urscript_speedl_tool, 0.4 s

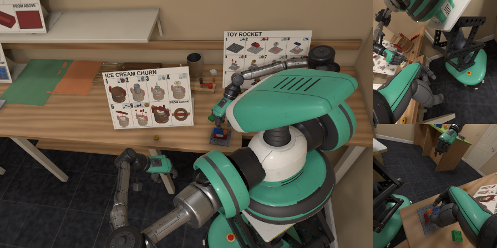R 55 980 708, 11 96 -25, -86 -4 -50, 12, tips 15 28 125, 15 66 125, 7 43 73, -10 40 66, -21 39 59. L -198 954 455, 0 100 0, -97 0 -26, 29, tips 15 -16 124, 15 -77 125, 6 -43 74, -10 -40 66, -22 -39 59. Base. Camera 1076, -10 79 60, 99 12 0

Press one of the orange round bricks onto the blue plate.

speedl(in_tool([0.006, -0.029, -0.001, 0.08, -0.52, 0.01]), a=5) # right
rq_move(223) # right
set_thumb([0.000, 0.000, 0.000]) # right
set_index([0.000, 0.000, 0.000]) # right
set_middle([0.000, 0.002, 0.004]) # right
set_ring([0.000, 0.000, 0.000]) # right
set_little([0.000, 0.000, 0.000]) # right
speedl(in_tool([0.000, 0.000, 0.000, 0.00, 0.00, 0.00]), a=5) # left
rq_move(176) # left
set_thumb([0.000, 0.000, 0.000]) # left
set_index([0.000, 0.000, 0.000]) # left
set_middle([0.000, 0.000, 0.000]) # left
set_ring([0.000, 0.000, 0.000]) # left
set_little([0.000, 0.000, 0.000]) # left
set_base([0.000, 0.000, 0.000])
